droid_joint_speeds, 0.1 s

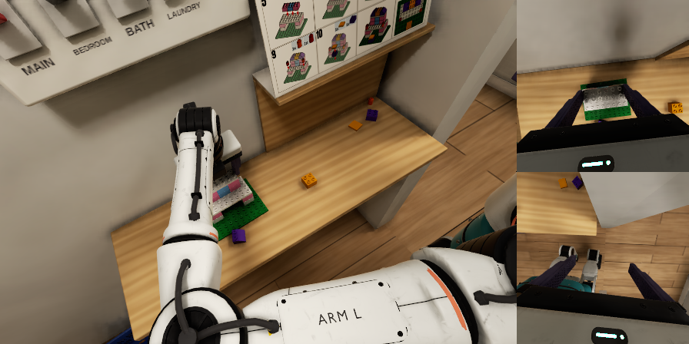R joints 118 52 -79 126 -56 106 -100, 299 -198 281, 0 0 -100, 0 -100 0, 128. L joints 98 80 -99 98 84 -75 27, 485 480 105, 27 4 -96, 14 -99 -1, 95. Torso joints 287. Base. Camera 80 463 652, 56 -13 -82, -39 -91 -13

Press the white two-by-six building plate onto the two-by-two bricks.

[-0.01, 0.01, 0.00, 0.01, 0.00, 0.00, -0.01, 0.00, 0.00, 0.00, 0.00, 0.01, 0.00, 0.00, 0.01, 0.17, 0.002, 0.000, 0.000, 0.00]
